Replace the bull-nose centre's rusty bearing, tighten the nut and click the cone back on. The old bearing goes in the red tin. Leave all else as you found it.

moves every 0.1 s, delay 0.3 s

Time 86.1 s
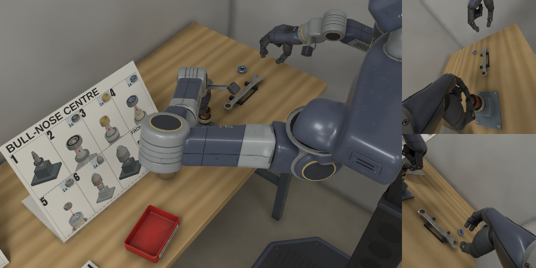C548 R556731541480596519414473544033t515523625i524571626m506570625r490540566l479540559e660722528 L503739491500600500491500400004t516468607i518441609m507455563r490458556l478458551e484662393

L501502496500463500500e497515520
L501501496499461500500e499511530
L501502497499460500500e501510537
L502502497500460500500
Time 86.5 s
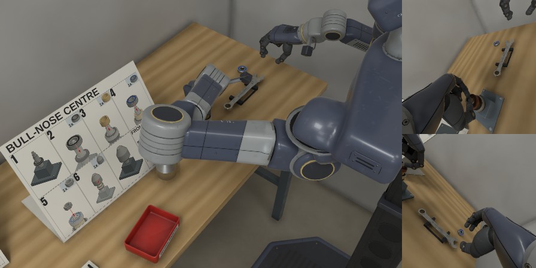C548 R556731541480596519414473544033t515523625i524571626m506570625r490540566l479540559e660722528 L503739491500600500536500407004t516467607i518440609m507455563r490458556l478458550e484662396

L502502496500460500500e506508541
L502502497499461500500e509507542
L502502497498461500500
L503502497499460500500e511513536
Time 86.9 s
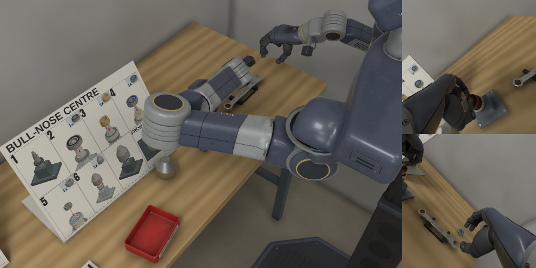C548 R556731541480596519414473544033t515523625i524571626m506570625r490540566l479540559e660722528 L503739490500600501586500449004t516467607i518440609m507455563r490458556l478458550e484667414

L503502497499460500500e514504535
L503502497499461500500e516489532
L502502498499461500500e519478530
L502502499500461500500e519482527
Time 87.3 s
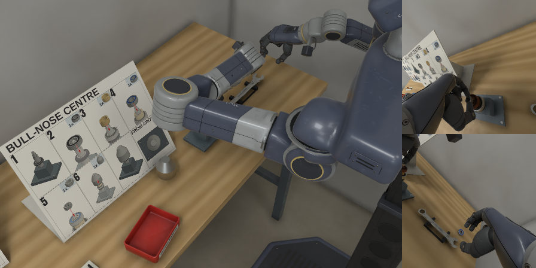C548 R556731541480596519414473544033t515523625i524571626m506570625r490540566l479540559e660722528 L503739490500600501600500499004t516468607i518440609m507455563r490458556l478458550e488670426

L502502499500467500500e517486521
L502502499500475499500e514488516
L501502499500485499500
hold
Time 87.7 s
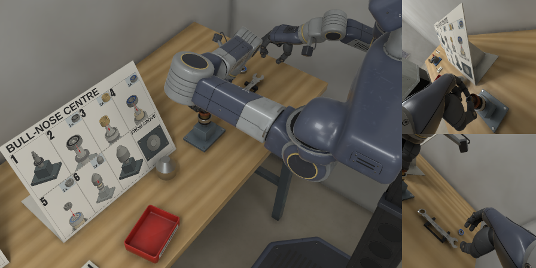C548 R556731541480596519414473544033t515523625i524571626m506570625r490540566l479540559e660722528 L503739490500600500580500560004t519468607i518441609m507455563r490458556l478458550e497662441

L501502499499499500500
Li505524482r500499500e503498503
L501502499500500500500
hold
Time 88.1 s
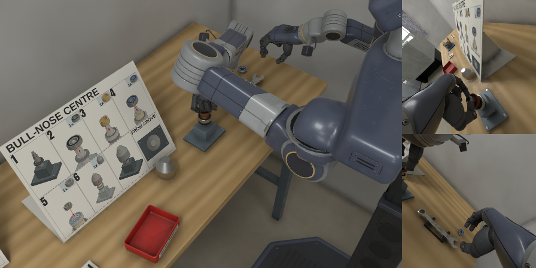C548 R556731541480596519414473544033t515523625i524571626m506570625r490540566l479540559e660722528 L504739490500600500568500574004t519468607i518441609m507455563r490458556l478458550e499660443

hold
hold
L501501498
hold
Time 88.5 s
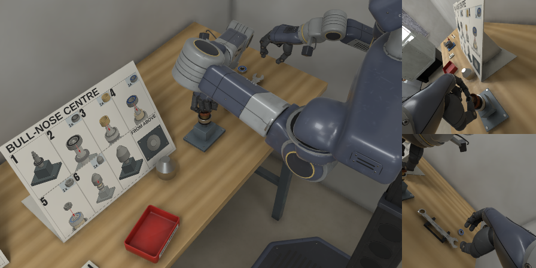C548 R556731541480596519414473544033t515523625i524571626m506570625r490540566l479540559e660722528 L504739490500600500567500574004t519468607i519441609m507455563r490457556l478458550e499659443

L501500499
L501498499
L501496498
L501494498
L501493499
L500493499
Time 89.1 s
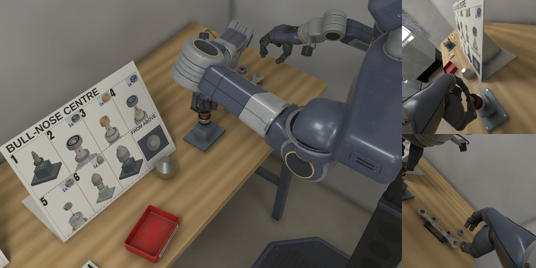C548 R556731541480596519414473544033t515523625i524571626m506570625r490540566l479540559e660722528 L504739490500600500567500574004t519468607i519441609m507455563r490457556l478458550e499659443

L500493499
L500495498
hold
hold
